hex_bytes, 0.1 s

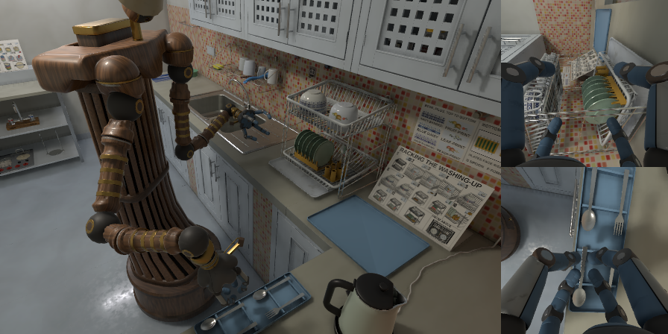R -60 874 615, 34 93 13, -6 16 -99, 25, tips 0 -22 179, 22 0 179, 0 22 179, -22 0 179. L 62 769 1614, 68 10 -72, -56 70 -43, 129, tips 0 74 179, 74 0 179, 0 -75 179, -74 0 179. Base. Camera 980, 0 54 84, 100 0 0

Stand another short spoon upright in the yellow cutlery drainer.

7AB8728308137D6890E03800800800800800800800800800800800800800800800800800800559800800800800800800800800800800800800800800800
